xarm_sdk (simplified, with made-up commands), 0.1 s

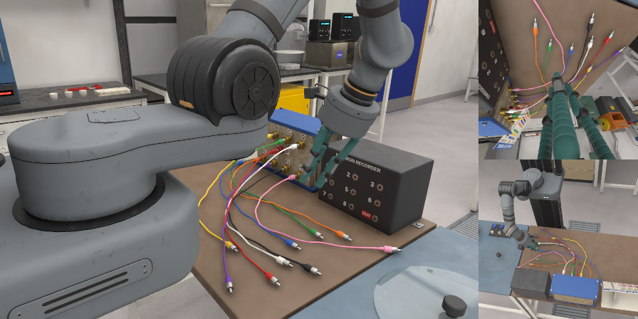R 522 107 157, -10 37 -92, -61 -76 -24, 28. Base. Camera -1 -369 473, 53 76 -37, 82 -57 0
arm.set_servo_cartesian([522.4, 107.0, 156.9, -165.7, 17.5, -34.4])
arm.set_gripper_position(188)
base.move(0.0, 0.0, 0.0)

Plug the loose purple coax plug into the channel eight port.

arm.set_servo_cartesian([469.0, 150.7, 139.3, -170.2, 23.3, -18.9])
base.move(0.0, 0.2, 0.0)
